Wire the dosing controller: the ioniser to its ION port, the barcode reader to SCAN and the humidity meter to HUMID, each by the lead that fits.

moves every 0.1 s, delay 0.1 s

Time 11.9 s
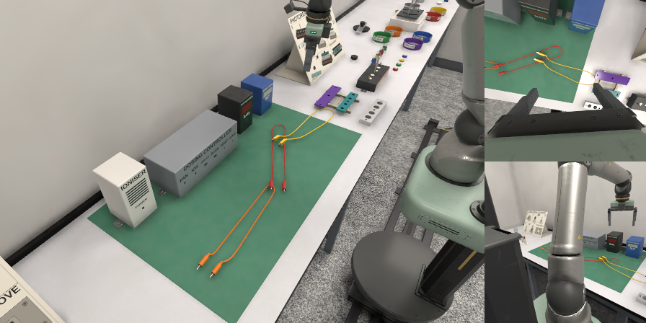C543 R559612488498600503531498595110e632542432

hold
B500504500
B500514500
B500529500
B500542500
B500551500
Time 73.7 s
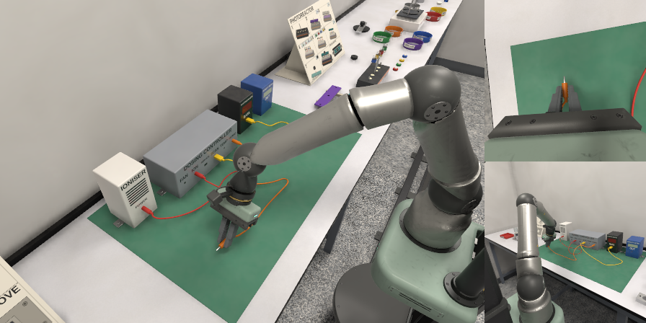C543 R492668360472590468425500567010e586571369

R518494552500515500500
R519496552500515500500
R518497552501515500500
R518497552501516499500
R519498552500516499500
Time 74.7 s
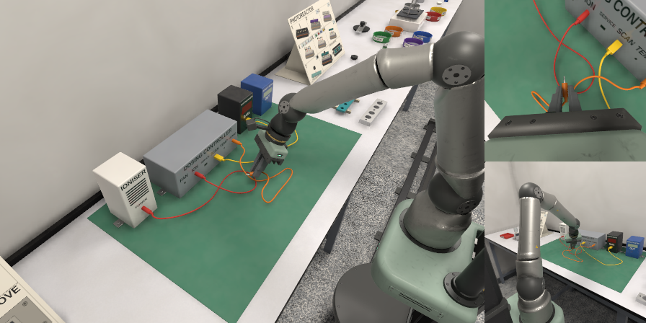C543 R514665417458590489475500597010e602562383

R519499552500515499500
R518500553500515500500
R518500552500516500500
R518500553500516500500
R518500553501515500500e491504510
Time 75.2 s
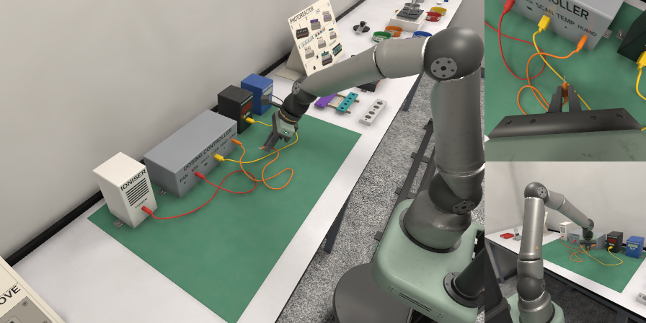C543 R523664443457590500502501600010e602562389

R518500553501515500500e489506511
R517500552500515500500e488507513
R517501553500515500500e487509516
R516501553501515500500e486511517
R516501554501515500500e484513519
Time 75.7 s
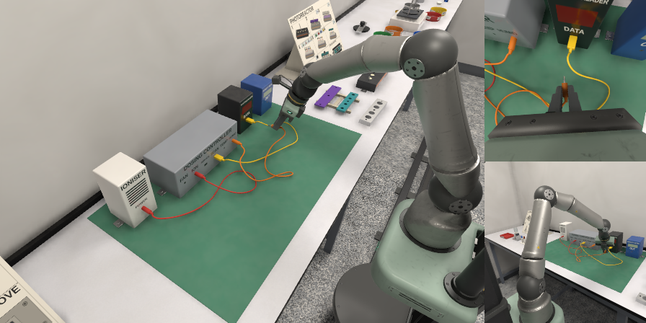C543 R534664472459591513531500595010e596566397

R514501554500514500500
R511502553500513500500
R506503547501512500500
R501503539501509500500
R496503527501505500500
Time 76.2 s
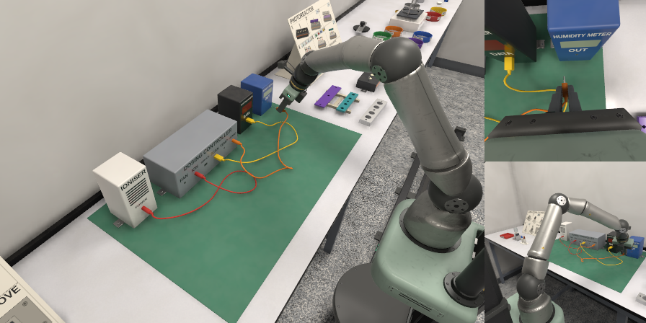C543 R541666503465591523556500583010e587575409

R493504516
R494502507500501501500
hold
R500500500500500500500
hold
hold
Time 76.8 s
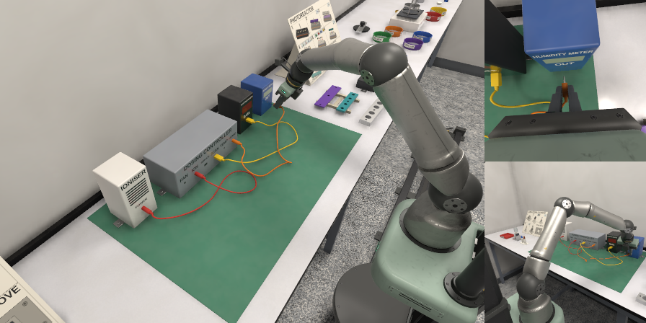C543 R539667509465590525559500581010e584579415

R497500504
R494500508
R494500507
R495499505e494506502
R495500504
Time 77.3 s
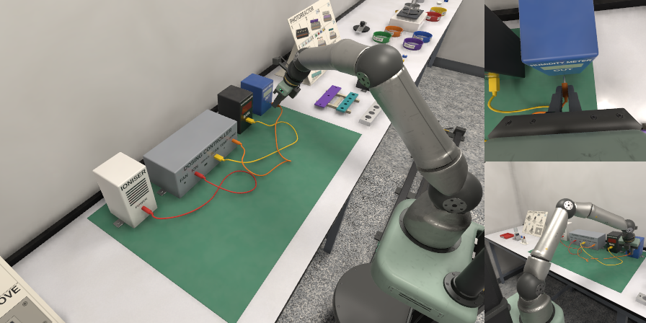C543 R537667512465591525558500581010e583581416

R494500503
R494499504
R492500506
R490500507
R490500507
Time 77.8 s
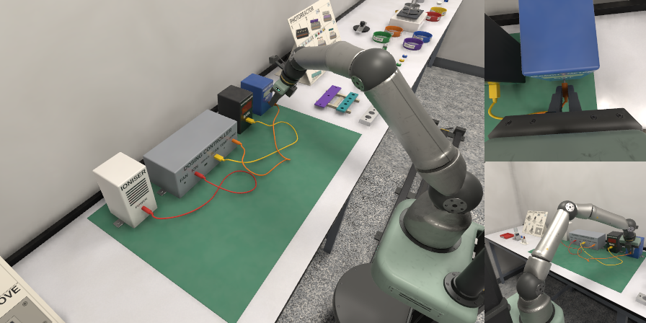C543 R534667514466591524558500581010e580585418

R491500506502500501500
hold
R498500502
R501500500
R501500499
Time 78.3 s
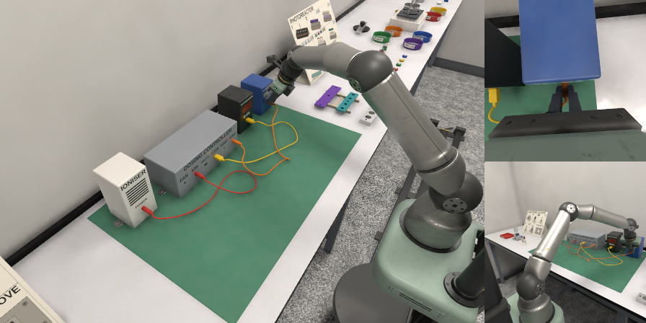C543 R533667515466591524558500581010e579586419

hold
hold
R501499499499500500517
hold
hold
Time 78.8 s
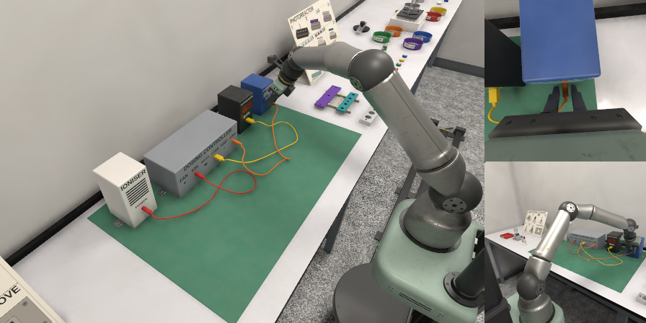C543 R533667515465590525558500581027e580585418

hold
R503496499
R507487496
R513477491
R519471486
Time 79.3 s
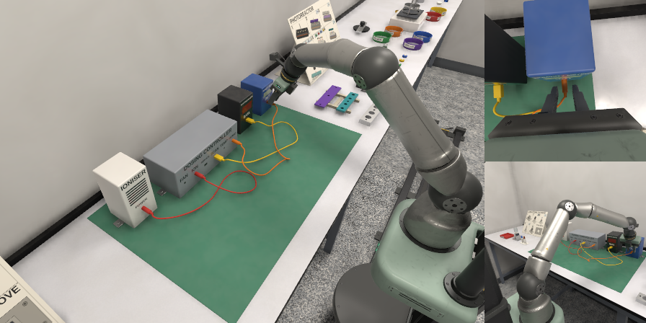C543 R535663513465590525558500581027e581583417

R524469484500500499500
R526470482499500499500e519479479
R527472481
R528473481499500499500
R528476481499500498500
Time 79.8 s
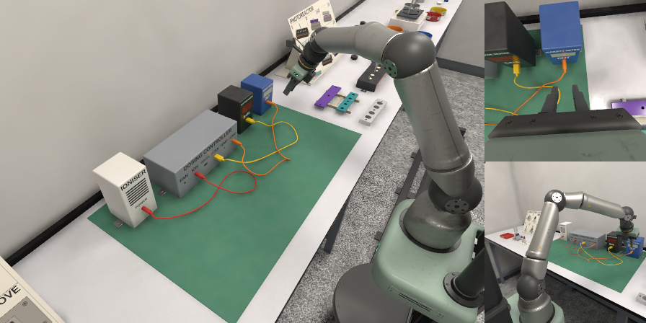C543 R549646504466591524558500581027e592571406

R524480483
R519485487
R514490491499500500500
R507495495
R503498499
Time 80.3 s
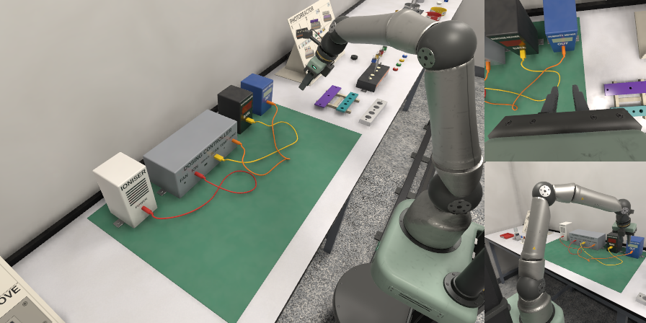C543 R559638496467591523558500581027e604562398

hold
hold
hold
hold
hold
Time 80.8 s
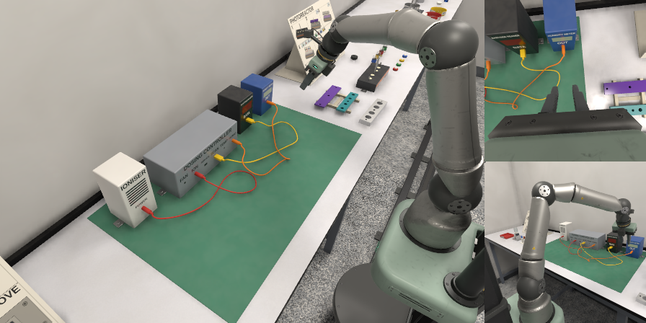C543 R560637496467591523558500581027e605562398

hold
hold
hold
hold
hold
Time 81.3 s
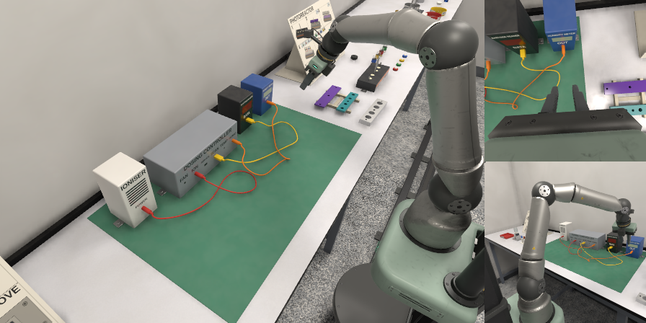C543 R560637496467591523558500581027e605562398

done
